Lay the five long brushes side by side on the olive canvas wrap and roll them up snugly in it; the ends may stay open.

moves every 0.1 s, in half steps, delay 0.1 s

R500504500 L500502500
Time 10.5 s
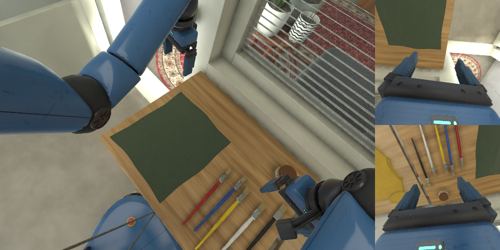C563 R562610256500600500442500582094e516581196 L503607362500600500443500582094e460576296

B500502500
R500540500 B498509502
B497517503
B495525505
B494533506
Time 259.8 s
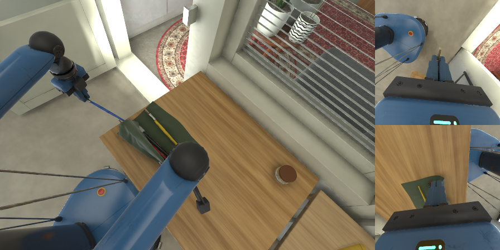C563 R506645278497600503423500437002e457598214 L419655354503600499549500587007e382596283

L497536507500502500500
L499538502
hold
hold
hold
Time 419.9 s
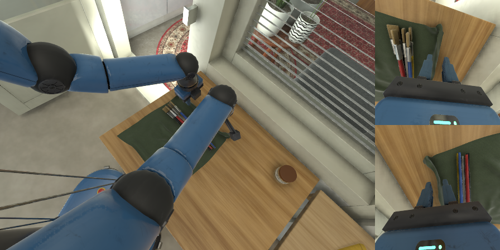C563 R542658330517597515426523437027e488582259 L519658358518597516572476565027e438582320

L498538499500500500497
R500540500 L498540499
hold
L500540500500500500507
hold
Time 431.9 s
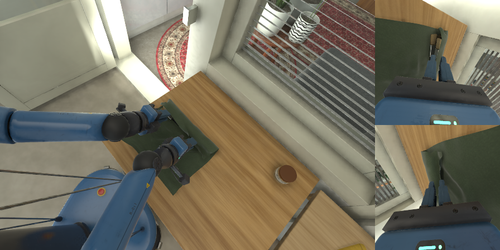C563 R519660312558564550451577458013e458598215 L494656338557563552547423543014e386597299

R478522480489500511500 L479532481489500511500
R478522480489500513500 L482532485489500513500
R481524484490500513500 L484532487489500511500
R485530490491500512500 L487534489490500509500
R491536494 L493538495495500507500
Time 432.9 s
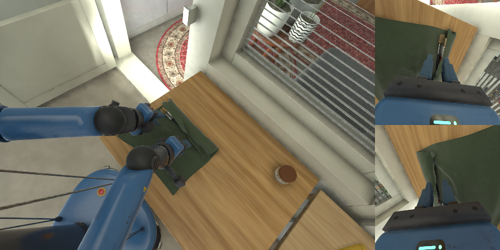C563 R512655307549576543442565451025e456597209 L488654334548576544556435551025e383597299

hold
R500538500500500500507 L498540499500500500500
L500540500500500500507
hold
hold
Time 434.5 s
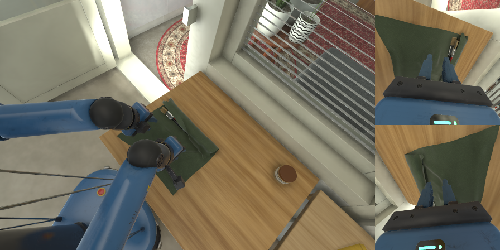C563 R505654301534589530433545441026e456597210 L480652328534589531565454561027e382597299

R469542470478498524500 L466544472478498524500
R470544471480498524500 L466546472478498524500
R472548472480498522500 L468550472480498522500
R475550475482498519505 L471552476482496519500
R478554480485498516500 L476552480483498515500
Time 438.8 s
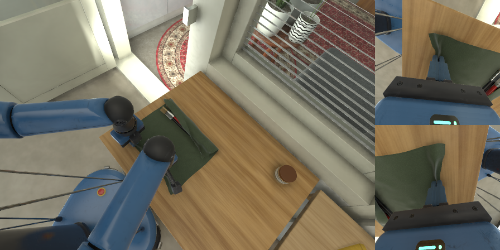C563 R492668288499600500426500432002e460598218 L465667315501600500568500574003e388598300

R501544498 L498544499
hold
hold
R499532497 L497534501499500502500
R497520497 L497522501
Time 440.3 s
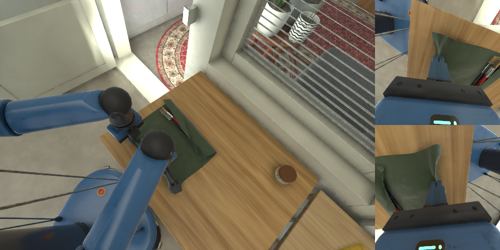C563 R491659288499600500426499432002e459598216 L465658316500600500568500574002e387598299

R507526505 L504524506
R513510510 L511508511502502501500
R515500512 L516498513
R516494513 L519492512500504500500
R520490514 L520488514
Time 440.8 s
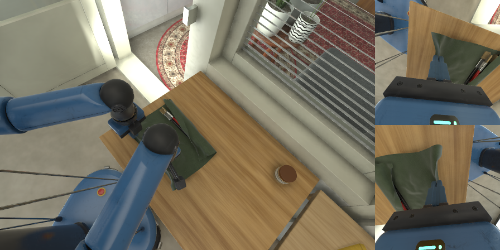C563 R494652290499600500426499432002e459598218 L468651318500600500569500573002e389598300

R524488520 L522488520500502500500
R530488527 L529488524499502502500
R535490531 L536488529499504502500
R537494532 L539494532500504500500
R538498534 L540498535
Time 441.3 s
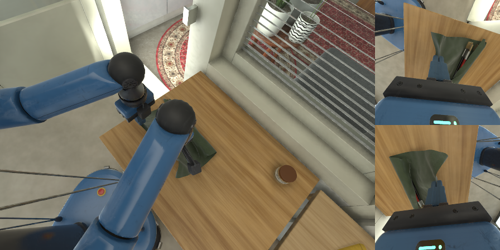C563 R502638296499600500426499432002e464597226 L476637324500600500571501570002e399597302

R544504537 L544504537502502501500
R547508538 L547510538502504501500
R549516541 L549514541
R550522541 L550520543
R550528541 L551528546
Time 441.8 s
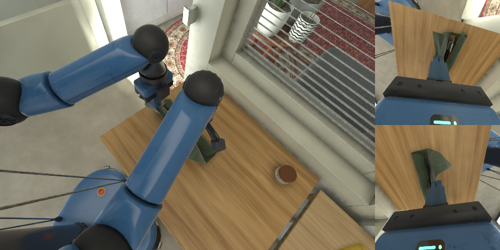C563 R514629307498600500426499432002e473594240 L488628335499600500573500569002e414594308

R549534541 L552536544
R547540538501500498500 L549540541
R544544535 L546544537
R538548530 L541548533
R532548528 L534552528
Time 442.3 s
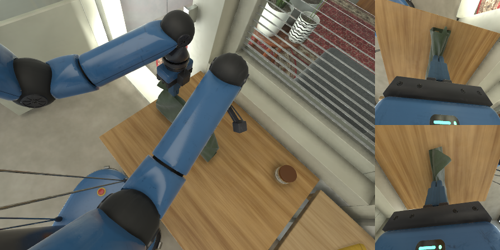C563 R527629317499600500426499432002e482587252 L502628346499600500573501569002e428588315

R525548523 L526552521
R519548516 L520548514
R510546506 L512544509
hold
hold
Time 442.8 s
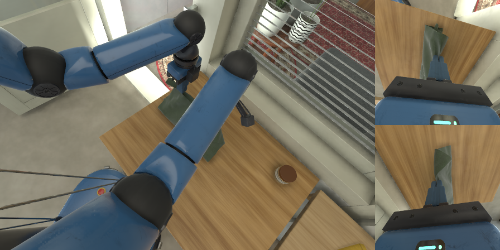C563 R533632322499600500426499432002e487583257 L508631351499600500573500569002e434584319

R498538499
hold
hold
hold
hold
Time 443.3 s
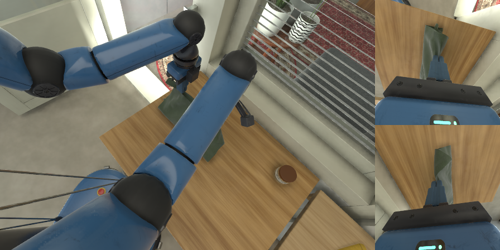C563 R533631322499600500426499432002e487583257 L507631351500600500573500569002e434584319

hold
hold
R513548511501500496500 L512548509501500496500
R527558524505500493500 L524560520505500493500
R533566526507500492500 L529568524507500492500
R533572526510500491500 L529572524510500491500
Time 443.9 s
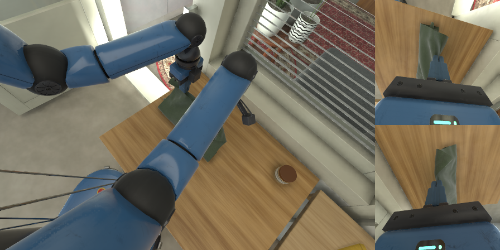C563 R536634325502600502426503432002e488582259 L511634353502600502572497569002e436583320

R527578519511500487500 L526576521511500487500
R522580515512500485500 L521580517512500485500
R517584511514500486500 L516584513514500486500
R515584510514500486500 L513584511514500486500
R512588509511500487500 L510586508511500487500
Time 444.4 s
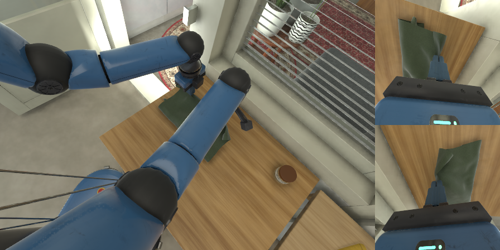C563 R543645330513598513428518433002e489581259 L517645358513598513571481568002e436583320

R508590507511500489500 L505588504511500489500
R505588504508500490500 L503588503510500491500
R502586501507500492500 L502586501507500492500
R499580497 L499582497504500495500
R498574495 L495576496
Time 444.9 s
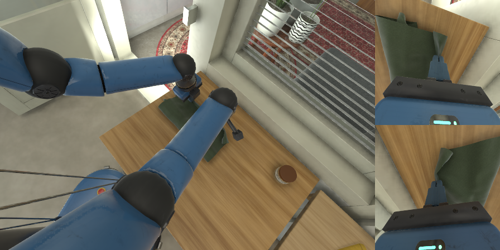C563 R544659331521596520430529435002e488582258 L518658359521595521569470566002e435584318

R497568497501500498500 L495568496
R497562497 L495562496
R497552497 L496552499
L498544499
hold
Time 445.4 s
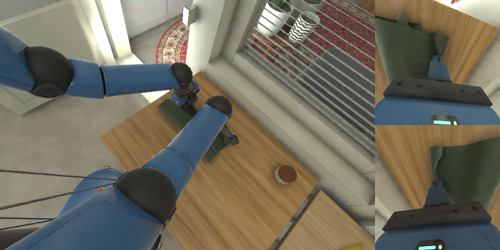C563 R544665331522595521430530435002e488582259 L517664358522595521569470566002e436583319

hold
R500540500
hold
hold
hold
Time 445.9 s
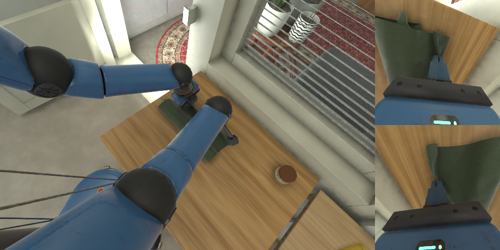C563 R544665330522595521430530435002e489582259 L517664358522595521569470566002e436583319

hold
hold
hold
hold
hold
R500540500500500500514 L500540500501500498514
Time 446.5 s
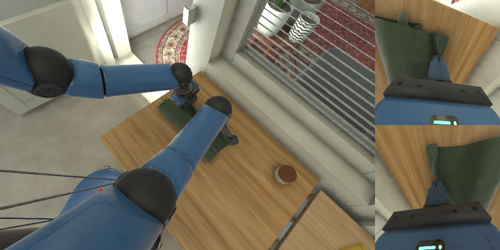C563 R544665330522595521430530435002e489582259 L517664358522595521569470566002e436583319

L500540500500500500513
R500540500 L500540500500500500500
hold
L498540499
hold
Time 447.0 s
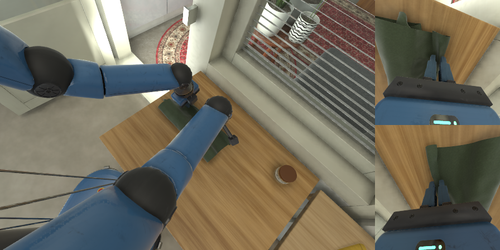C563 R544665330522595521430530435016e489581259 L517664358522595521569469566015e436583319

R498534499 L498534499
R498530499 L500530500
hold
L500538500500500500504
hold
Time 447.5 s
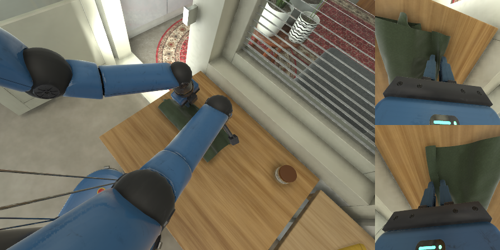C563 R544664330522595521430530435016e488582258 L517663358522595521569469566015e435584318

hold
hold
L498538499500500500497
hold
hold
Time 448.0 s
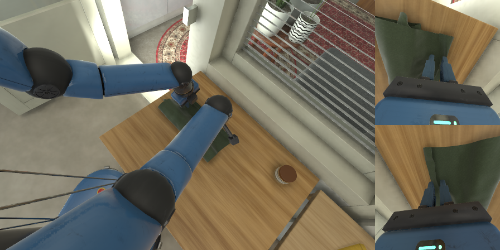C563 R544664330522595521430530435016e488582258 L517663358522595521569469566019e435584318

hold
hold
R498530499 L499530497
R496518499500500500504 L497518497500500500504
R491512494499500502500 L494512493499500502500
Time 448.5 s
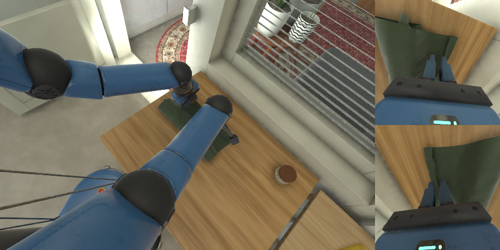C563 R544663330522595521430530435016e488582258 L517662358522595521569469566016e434584318

R486510492497500503510 L492510493497502503510
R481508493496500505500 L488508491494502504500
R478508491495502507511 L485508490491500505511
R472514489494502510500 L481512488491502507500
R468516488493500512513 L477518487491502507513
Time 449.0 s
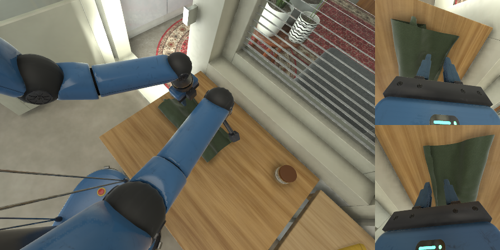C563 R540655328518597518429526435037e484586254 L514654356520597517570474566037e430587317

R465522484492500514500 L472524485488502508500
R464528483492500514513 L470528484486502509513
R465534486492500516500 L472532485486502509500
R465538486492500516511 L472536485485502511511
R469540486492500514500 L474540485487502510500
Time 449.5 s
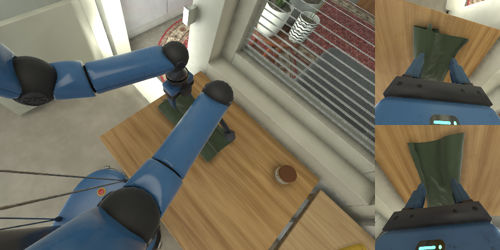C563 R530651325506599511426512434063e483587253 L507650352512599505573487567062e427588317

R471542486493500512506 L478542485488502508506
R477544489494500510500 L482544486491502507500
R482544491495500507500 L487544490493502506500
R489542496499500504500 L491542494
hold
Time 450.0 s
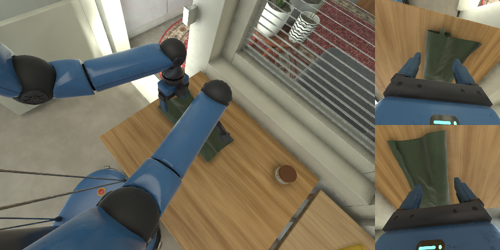C563 R523651321495600505425500433079e482587253 L502650349505600496575499566079e427588317

hold
hold
hold
R507538492503500503500 L496540505495500496500
R513540484506502507500 L492540510492500493500
R518542475510502508500 L488542515490500492500
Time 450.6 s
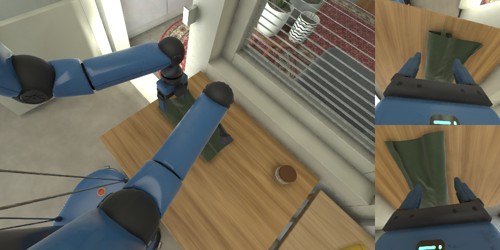C563 R524651320493600507425499434079e482587252 L501650349506600493575500566079e426588318

R520544471513500511500 L486544518488500491500
R523544468515500512500 L483544521487502489500
R527546465515502512500 L482544523484502485500
R527548463516502515500 L482546523482502485500
R527548465518502515500 L482548523484502485500
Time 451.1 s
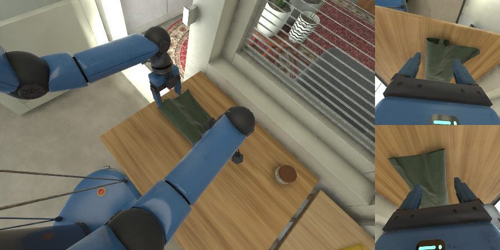C563 R530653312482597519425499434079e485589244 L496652355517597480576500565079e422590321

R527550465518502514500 L482550523484500485500
R527552463516502513500 L482550523484500487500
R526552467515502512500 L484550519484502487500
R522552470515500512500 L486552518485502488500
R519552473513500511500 L488552515487502489500
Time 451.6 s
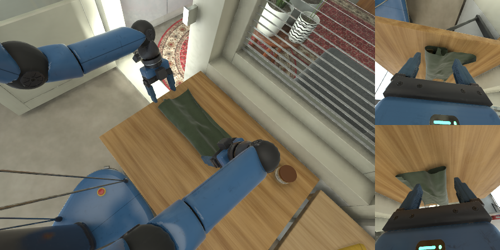C563 R537656302470589535424500436079e489590239 L492655361529589465577500564079e419589327

R515550478511502511500 L489552513488500491500
R511548483510502508500 L491550512490500492500
R510546487509500506500 L494546509492500493500
hold
hold
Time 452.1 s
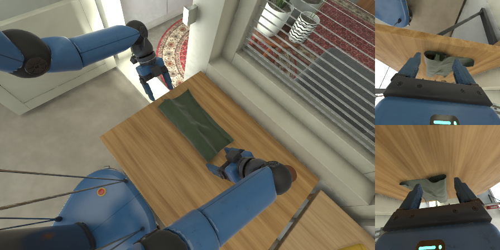C563 R541659297464583543423500436079e495588237 L489657364535583457577500564079e419587333

hold
hold
hold
R495536507495500496503 L504536495505500504503
R488532515490500492494 L509532488508500507496
R481528521487500490500 L512528481512500509500
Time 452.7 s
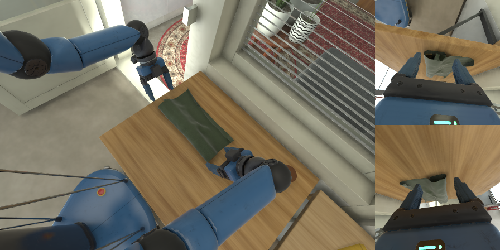C563 R540658299465584541423500436079e494588237 L490657363534585459577500564079e419587332

R475526525485500488489 L512526475516500513489
R469526529484500485500 L518526471518500515500
R467526534482500485493 L521528468518500515489
R466530536482500486500 L522530466518500514500
R466532536482498486496 L523532464519500516497
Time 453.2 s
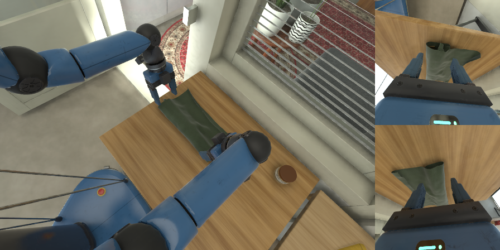C563 R532654306477593527423500436064e486590239 L495653356522594473577500564069e420589324

R467536534482498485500 L523538464518500515500
R469538535484500485497 L524540466516498513500
R472542534485500488500 L521542468515500512500
R475546531487500490500 L518544471513500511497
R479550526490500492500 L514550475510500508500
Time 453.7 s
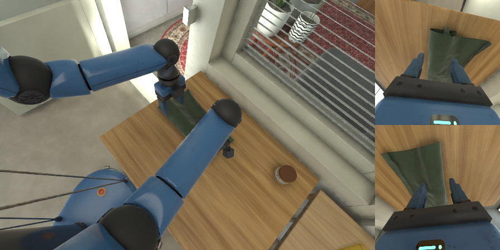C563 R524654316489599512424499435057e482590246 L501653346509599488577500564063e424589318

R484552519492500493500 L512552481507500505500
R487554512495500496500 L508554484505500504500
R490554509497500497503 L506554490503500503500
R496552505 L503552493
R499550502 L501550496
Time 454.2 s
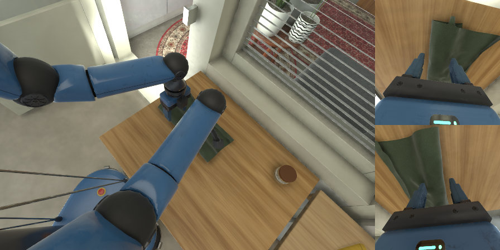C563 R520658320494600506424499435057e481588251 L504657342505600494577500564063e428588316

R500552500 L501552498
R500554500500500500503 L500554500
R500554500500500500495 L500552500
R500550500 L500550500
R499546497
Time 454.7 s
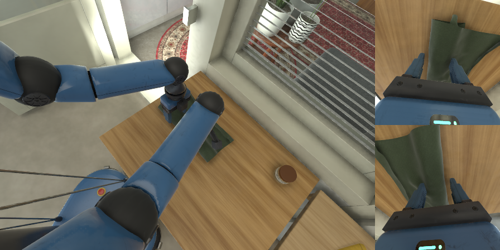C563 R520661320494600506424499436060e482587252 L504660341505600493577501564063e429588316

hold
R500540500
hold
hold
hold
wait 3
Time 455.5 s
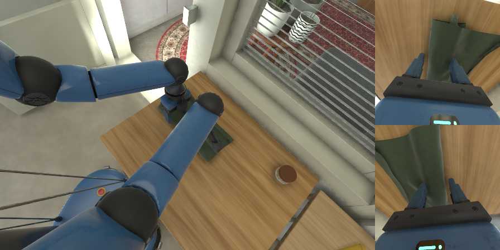C563 R520662320494600506424499436055e482587252 L504661341505600493577500564063e429587316

hold
hold
hold
hold
hold
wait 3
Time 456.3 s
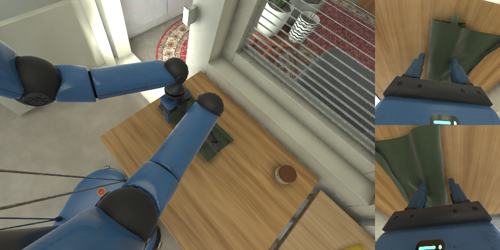C563 R520662320494600506424499436055e482587252 L504661341505600493577500564063e429587316

hold
R500542500 L500544500
R500546500 L499548502
R501548503 L499548502
R499546502 L500546500
R500542500
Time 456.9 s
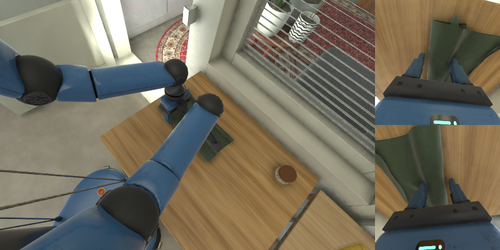C563 R520663321494600506424499436055e482587253 L504663342505600493577501564063e430587316

L500540500
hold
hold
R498542499 L500542500
R498546499 L500546500
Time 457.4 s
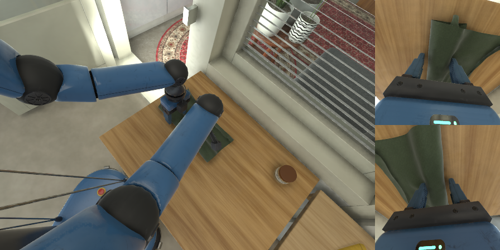C563 R520664321494600506424500436055e482587253 L504663342505600493577500564063e430587316

R500546500 L500546500
R500544500 L497544501
hold
L500540500
hold
hold
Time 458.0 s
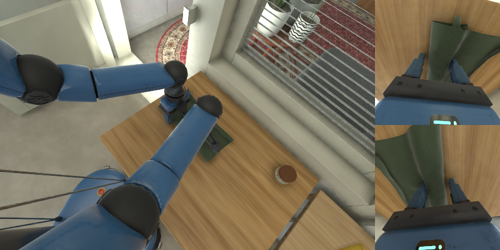C563 R520665320494600506424499436055e482587253 L504664342505600493577501564063e430587317

hold
R500542500 L500542500
hold
R502542501 L500542500
L498542499
R501542498 L498542499
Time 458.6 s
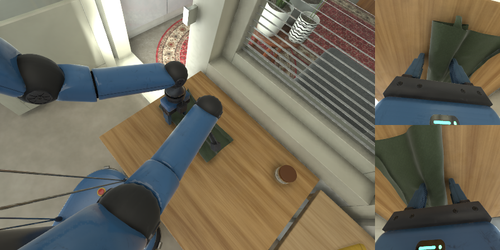C563 R521665321494600506424500436055e483586254 L504665342505600493577500564063e431587317

hold
hold
hold
hold
L500542500
